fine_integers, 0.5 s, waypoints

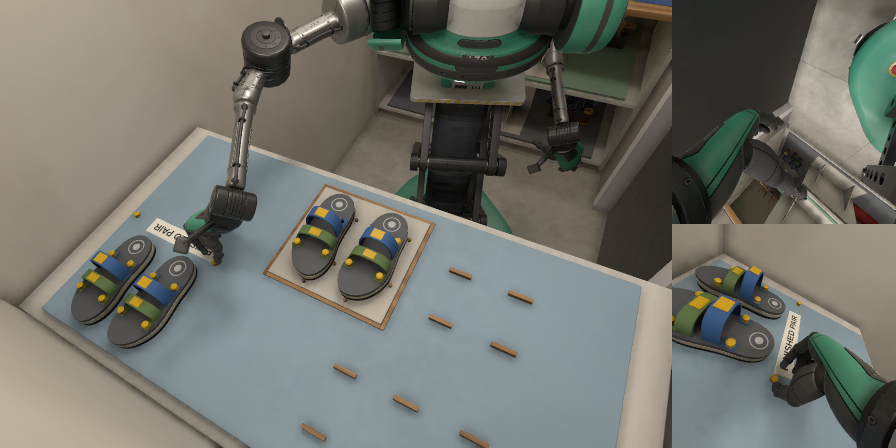R 595 -514 888, 16 -7 -99, -43 -90 0, 13, tips 15 27 124, 15 66 126, 6 43 74, -10 40 66, -21 39 60. L 12 275 653, -77 -19 -61, -25 -78 57, 96, tips 15 12 123, 21 -106 124, 4 -106 125, -13 -107 122, -28 -104 102. Base. Camera 969 -100 1596, -55 -19 -81, -18 98 -10
59522,-51400,88780,30202,-6840,2627,1281,1462,2703,12436,1543,6643,12552,609,4325,7423,-998,4046,6562,-2101,3907,5965,1156,27512,65264,23889,-6765,-10584,9600,1508,1199,12309,2108,-10569,12422,399,-10623,12529,-1252,-10688,12155,-2813,-10443,10218,0,0,0

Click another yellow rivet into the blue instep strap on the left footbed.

59598,-51317,86903,30199,-6839,2630,1312,1487,2745,12359,1526,6581,12552,603,4321,7428,-1005,4066,6522,-2080,3904,5967,1150,27511,65265,23891,-6765,-10581,9600,1508,1199,12309,2108,-10569,12422,399,-10623,12529,-1252,-10688,12155,-2813,-10443,10218,-12,15,0
